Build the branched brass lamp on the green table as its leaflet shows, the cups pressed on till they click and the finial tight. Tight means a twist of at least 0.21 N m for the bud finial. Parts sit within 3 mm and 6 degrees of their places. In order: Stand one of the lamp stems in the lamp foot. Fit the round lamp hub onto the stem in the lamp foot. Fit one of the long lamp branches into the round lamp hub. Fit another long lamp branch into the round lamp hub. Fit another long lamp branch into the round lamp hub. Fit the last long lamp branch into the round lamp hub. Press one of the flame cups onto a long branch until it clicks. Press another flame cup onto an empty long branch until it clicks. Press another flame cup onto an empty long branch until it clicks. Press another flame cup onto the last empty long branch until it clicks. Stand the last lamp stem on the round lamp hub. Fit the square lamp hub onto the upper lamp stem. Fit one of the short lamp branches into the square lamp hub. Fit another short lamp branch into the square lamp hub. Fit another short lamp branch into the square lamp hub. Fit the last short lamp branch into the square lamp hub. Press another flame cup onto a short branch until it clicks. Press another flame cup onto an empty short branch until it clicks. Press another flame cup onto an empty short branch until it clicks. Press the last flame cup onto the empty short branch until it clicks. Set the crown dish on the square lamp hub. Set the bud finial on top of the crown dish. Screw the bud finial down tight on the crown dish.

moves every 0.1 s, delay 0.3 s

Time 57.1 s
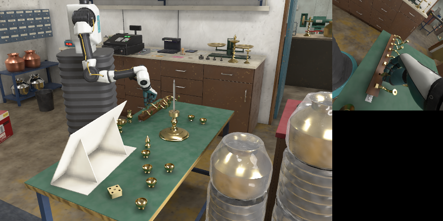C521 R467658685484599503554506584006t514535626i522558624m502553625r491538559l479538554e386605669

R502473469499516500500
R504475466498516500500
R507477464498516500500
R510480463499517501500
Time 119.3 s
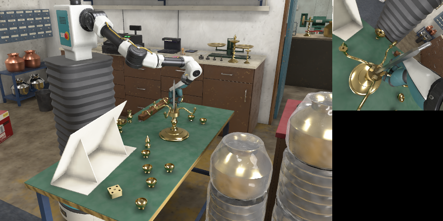C521 R513638625504600493410507542005t516537625i522560624m502554625r491538559l479538554e460566607

R498501501
R498505500
R499506500
R499505501
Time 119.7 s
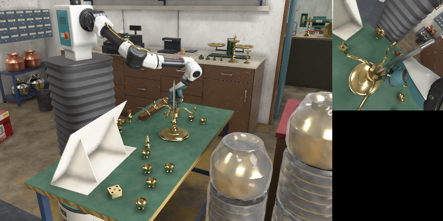C521 R513639625504600493410507543005t516537625i522560624m502554625r491538559l479538554e460567609

R499502501
hold
R498499500
hold
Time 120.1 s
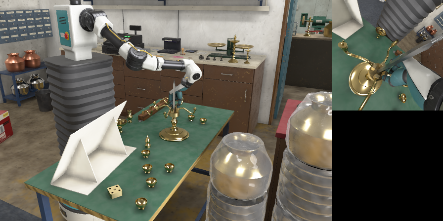C521 R513642625504600493410507543005t516537625i522561624m502554625r491538559l479538554e460570611

Rt501491500i500505500m500505500
Rt502491500
Rt504492499m500505500
Rt501490499i500504499m500505499
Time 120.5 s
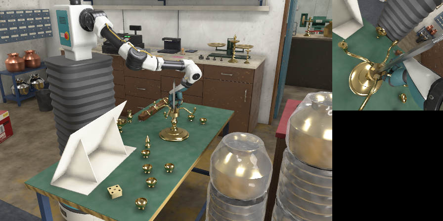C521 R513642625504600493410507543005t516537625i522561624m502554625r491538559l479538554e460570611

Rt499497500i499500500m500506500
Rt497500501i499498501m501504501
Ri499495501
Ri500498500
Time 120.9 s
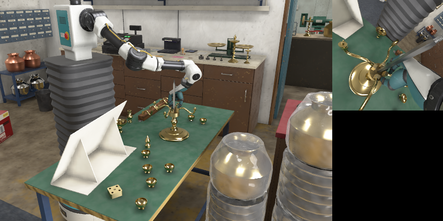C521 R513642625504600493410507543023t519526624i522566624m502562624r491538559l479538554e460570611

Ri500499501m501500500
hold
hold
hold
R499486502
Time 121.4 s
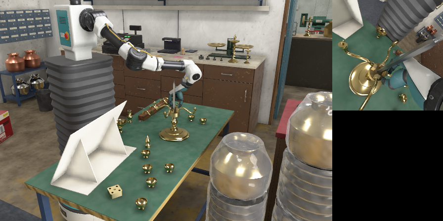C521 R513642625504600493410507543020t517528625i521563625m504564626r491538559l479538554e460570611

R498475502
R497469502
R497471502
R498481502
